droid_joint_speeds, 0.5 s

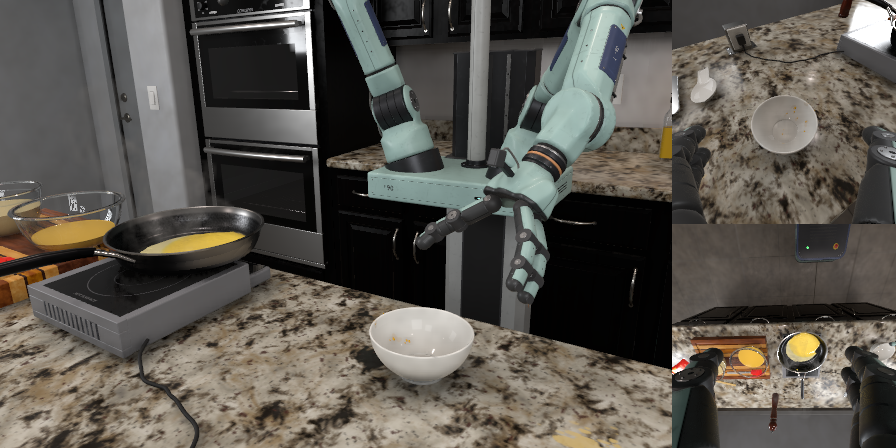R joints -11 10 2 52 -75 135 -135, 521 -356 1511, 24 -2 -97, 9 100 0, 152, tips 0 -92 177, 15 90 178, -15 90 178. L joints 16 41 0 81 33 29 -1, 829 334 1067, 65 -34 -68, -47 -88 0, 152, tips 0 108 166, 15 -107 168, -15 -107 168. Torso joints 592. Camera 1535 627 1371, -77 -57 -30, -59 81 -4

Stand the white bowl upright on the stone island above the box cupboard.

[0.00, 0.00, 0.00, 0.00, 0.00, 0.00, 0.00, 0.00, 0.000, 0.000, 0.000, 0.000, 0.000, 0.000, 0.000, 0.000, 0.000, 0.01, -0.30, -0.05, 0.20, -0.09, 0.14, 0.01, 0.00, 0.000, 0.000, 0.000, 0.000, 0.000, 0.000, 0.000, 0.000, 0.000, 0.000]
